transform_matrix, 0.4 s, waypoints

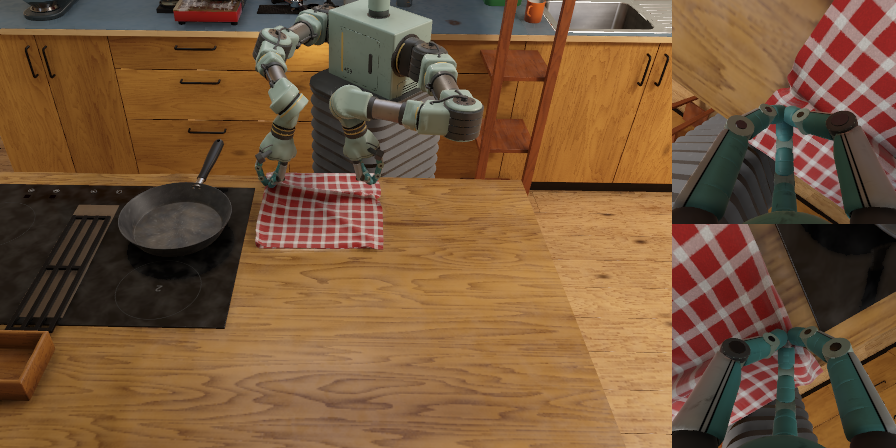R 564 130 64, 18 -17 -97, -22 -97 12, 4, tips 0 -5 146, 9 8 148, -10 9 145. L 363 308 66, -22 19 -96, 93 33 -14, 0, tips 0 7 143, 4 -1 146, -5 -2 144. Camera 1378 1223 980, -55 -57 -62, -72 69 1
right matrix: 0.959 -0.218 0.182 0.564 -0.189 -0.968 -0.165 0.130 0.212 0.124 -0.969 0.064; gripper: 0.004; thumb: 0.000 -0.005 0.146; index: 0.009 0.008 0.148; middle: -0.010 0.009 0.145
left matrix: -0.287 0.933 -0.216 0.363 0.925 0.329 0.190 0.308 0.248 -0.145 -0.958 0.066; gripper: 0.000; thumb: 0.000 0.007 0.143; index: 0.004 -0.001 0.146; middle: -0.005 -0.002 0.144

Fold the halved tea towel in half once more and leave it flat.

right matrix: 0.959 -0.218 0.180 0.564 -0.189 -0.968 -0.167 0.129 0.211 0.126 -0.969 0.073; gripper: 0.008; thumb: 0.000 0.013 0.136; index: -0.013 -0.007 0.132; middle: 0.007 -0.004 0.134
left matrix: -0.286 0.933 -0.218 0.362 0.925 0.328 0.190 0.307 0.249 -0.148 -0.957 0.075; thumb: 0.000 0.006 0.146; index: 0.004 -0.002 0.146; middle: -0.003 -0.002 0.147
